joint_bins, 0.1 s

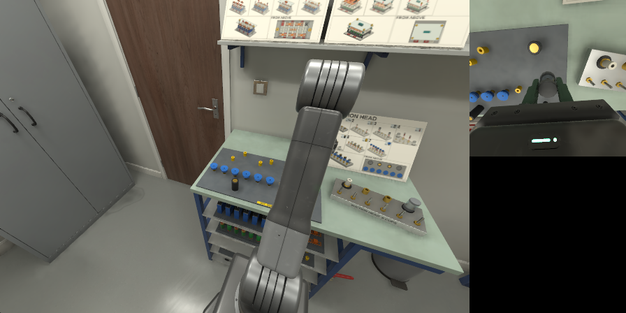R joints 3 40 72 1 69 -5, 610 -94 1020, 0 1 -100, 3 -100 -1, 34. Torso joints 480. Base. Camera -88 30 1533, 73 28 -63, 36 -93 0

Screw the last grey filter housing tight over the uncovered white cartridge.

137 131 123 129 130 115 59 128 128 128 128
